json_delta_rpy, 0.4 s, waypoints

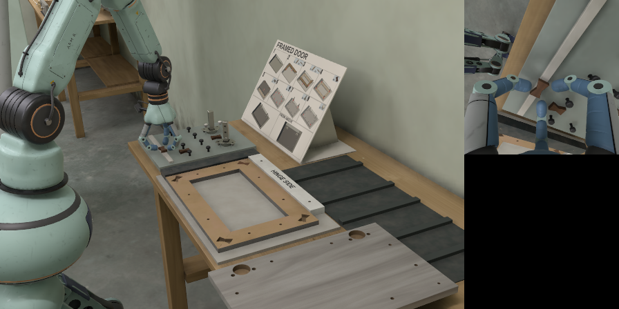R 333 212 14, 0 0 -100, 100 0 0, 36, tips 0 -26 133, 23 13 133, -23 13 133. Base. Camera -71 -1340 699, 34 84 -41, 92 -40 -5

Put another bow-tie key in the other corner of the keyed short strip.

{"arm": {"position": {"x": 0.6, "y": 0.6, "z": -8.5}, "thumb": {"thumb_x": 0.0, "thumb_y": 0.2, "thumb_z": 0.0}, "index": {"index_x": -0.1, "index_y": 0.4, "index_z": -0.1}, "middle": {"middle_x": 0.1, "middle_y": -0.1, "middle_z": 0.3}}, "base": {"forward": 0.0, "left": -0.1, "turn_left": 0.0}}
